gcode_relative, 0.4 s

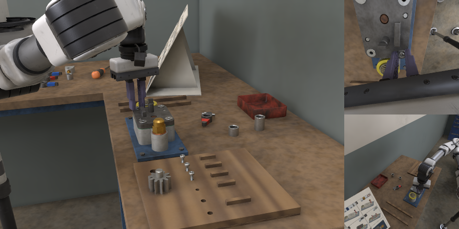R 511 50 78, 0 0 -100, -97 -26 0, 15. Base. Camera 400 -822 383, 21 91 -36, 97 -24 -3

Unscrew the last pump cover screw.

G91 G1 X-0.1 Y-0.4 Z0.0 A0.0 B0.0 C0.0 S0.0
